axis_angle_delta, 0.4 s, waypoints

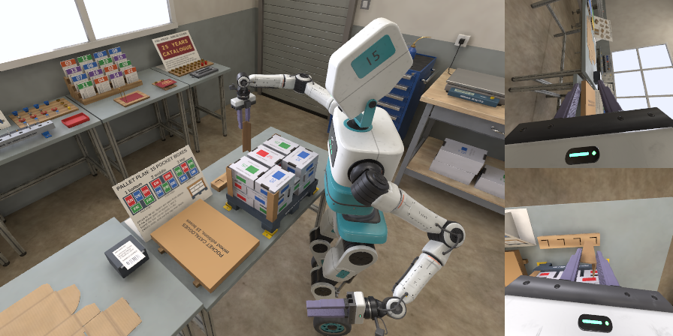R 555 -414 289, 0 0 -100, -71 -70 0, 35. L 201 490 155, 98 6 -17, 17 1 98, 46. Base. Camera 336 948 1122, 10 -76 -64, -99 -12 0

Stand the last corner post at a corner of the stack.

right position: -0.1 -0.1 0.0; rotation: 0.94 -0.06 -0.34 0.1; gripper: 3.3
left position: 0.0 0.0 0.0
base: -1.5 0.2 -13.2
